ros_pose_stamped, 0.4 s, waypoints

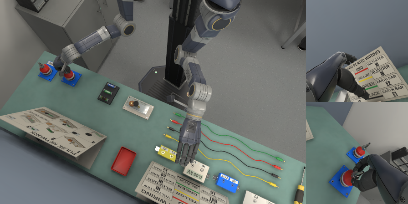R 500 -397 92, 0 0 -100, 38 -93 0, 18, tips 15 31 124, 24 63 125, 7 64 125, -10 41 58, -21 40 53. L 506 382 322, 46 19 -87, -80 -33 -50, 96, tips 15 12 123, 21 -106 124, 4 -106 125, -13 -107 122, -28 -104 102. Base. Camera 655 374 1181, -26 -22 -94, -60 80 -2
right_pose: {position: {x: 0.4997, y: -0.3966, z: 0.0917}, orientation: {x: -0.981, y: -0.193, z: 0.000, w: 0.000}}
right_gripper: {position: 0.0181}
right_thumb: {thumb_x: 0.0151, thumb_y: 0.0306, thumb_z: 0.1240}
right_index: {index_x: 0.0235, index_y: 0.0631, index_z: 0.1246}
right_middle: {middle_x: 0.0067, middle_y: 0.0643, middle_z: 0.1248}
right_ring: {ring_x: -0.0096, ring_y: 0.0405, ring_z: 0.0582}
right_little: {little_x: -0.0213, little_y: 0.0400, little_z: 0.0526}
left_pose: {position: {x: 0.5056, y: 0.3816, z: 0.3224}, orientation: {x: -0.802, y: 0.538, z: -0.143, w: 0.215}}
left_gripper: {position: 0.0960}
left_thumb: {thumb_x: 0.0151, thumb_y: 0.0120, thumb_z: 0.1231}
left_index: {index_x: 0.0211, index_y: -0.1057, index_z: 0.1242}
left_middle: {middle_x: 0.0040, middle_y: -0.1062, middle_z: 0.1253}
left_ring: {ring_x: -0.0125, ring_y: -0.1069, ring_z: 0.1215}
left_little: {little_x: -0.0281, little_y: -0.1044, little_z: 0.1022}
base: {forward: 0.0000, left: 0.0000, turn_left: 0.000}

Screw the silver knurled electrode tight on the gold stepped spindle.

right_pose: {position: {x: 0.4997, y: -0.3966, z: 0.0937}, orientation: {x: -0.979, y: 0.204, z: 0.002, w: -0.003}}
right_gripper: {position: 0.0039}
right_thumb: {thumb_x: 0.0167, thumb_y: 0.0419, thumb_z: 0.1210}
right_index: {index_x: 0.0228, index_y: 0.0590, index_z: 0.1235}
right_middle: {middle_x: 0.0064, middle_y: 0.0582, middle_z: 0.1227}
right_ring: {ring_x: -0.0096, ring_y: 0.0415, ring_z: 0.0562}
right_little: {little_x: -0.0210, little_y: 0.0402, little_z: 0.0526}
left_pose: {position: {x: 0.5055, y: 0.3815, z: 0.3228}, orientation: {x: -0.801, y: 0.540, z: -0.145, w: 0.214}}
left_thumb: {thumb_x: 0.0150, thumb_y: 0.0119, thumb_z: 0.1231}
base: {forward: -0.0001, left: -0.0001, turn_left: 0.000}
